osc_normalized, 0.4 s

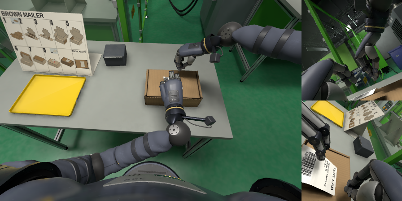R 573 -104 943, 4 10 -99, 32 94 10, 0, tips 15 49 121, 22 50 125, 7 50 125, -12 51 122, -28 53 110. L 468 -65 958, 78 1 -62, -61 -15 -78, 34, tips 15 -21 124, 23 -70 126, 6 -71 125, -10 -40 66, -22 -39 60. Camera 118 4 1385, 52 3 -85, 6 -100 0

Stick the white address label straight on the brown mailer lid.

[0.000, 0.000, 0.000, 0.000, 0.000, 0.000, 1.00, 0.000, 0.000, 0.000, 0.000, 0.000, 0.000, 0.000, 0.000, 0.000, 0.000, 0.000, 0.000, 0.000, 0.000, 0.000, 0.176, -0.041, -0.012, 0.000, 0.000, 0.000, 0.30, 0.000, 0.000, 0.000, 0.000, 0.000, 0.000, 0.000, 0.000, 0.000, 0.000, 0.000, 0.000, 0.000, 0.000, 0.000]
